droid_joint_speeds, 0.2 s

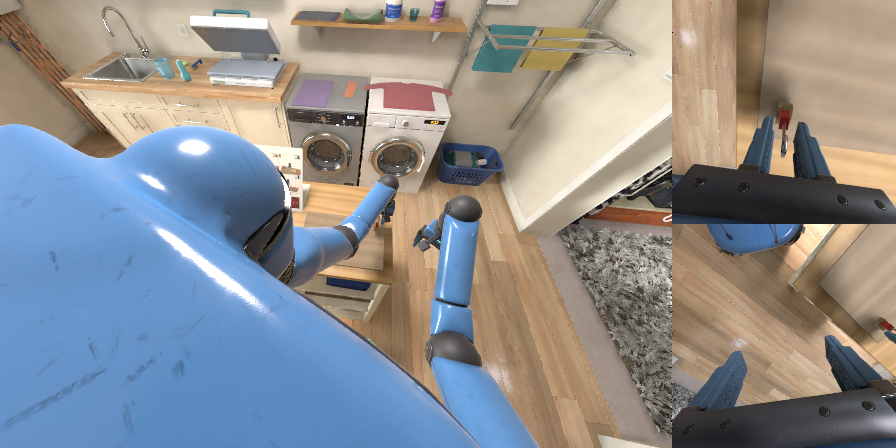R joints -35 35 81 0 -115 35, 525 92 238, 0 0 -100, 0 100 0, 94. L joints 14 32 57 0 -88 23, 602 348 78, 0 0 -100, -61 79 0, 26. Torso joints 832. Base. Camera 79 53 886, 38 42 -83, 74 -67 0

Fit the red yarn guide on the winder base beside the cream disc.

[0.00, 0.00, 0.01, 0.00, 0.00, 0.00, 0.00, 0.00, 0.00, 0.01, 0.00, 0.00, 0.00, 1.00, 0.000, 0.000, 0.000, 0.00]
